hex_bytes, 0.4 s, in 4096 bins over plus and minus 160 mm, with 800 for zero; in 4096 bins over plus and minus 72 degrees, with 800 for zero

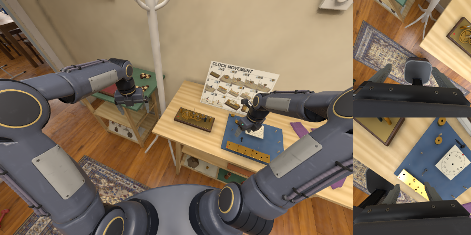R 346 593 372, 0 100 0, 93 0 37, 66. L -201 486 427, 0 100 0, 99 0 11, 110. Base. Camera 736, 0 78 62, 100 0 0

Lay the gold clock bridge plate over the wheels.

5378F6A5E80580345C669800800800800800800000800800800
